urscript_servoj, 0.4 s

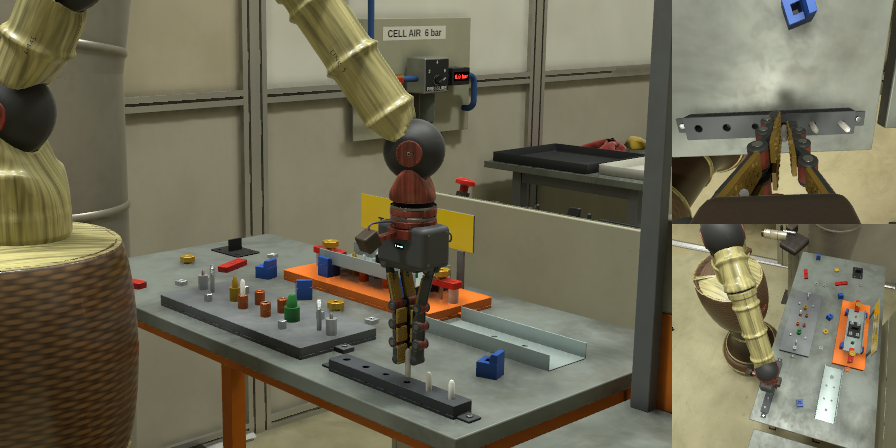R joints 41 27 33 85 0 35 -54, 482 -391 60, 0 0 -100, 23 -97 0, 7. Torso joints 288. Base. Camera -264 -1592 530, 45 87 -20, 89 -46 0
servoj([0.7157, 0.4685, 0.5679, 1.4799, 0.0040, 0.6159, -0.9498])
rq_move(241)
set_torso([0.288])
set_base([0.000, 0.000, 0.0000])

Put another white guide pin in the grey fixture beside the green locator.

servoj([0.7159, 0.4194, 0.5412, 1.4951, 0.0037, 0.6811, -0.9496])
rq_move(242)
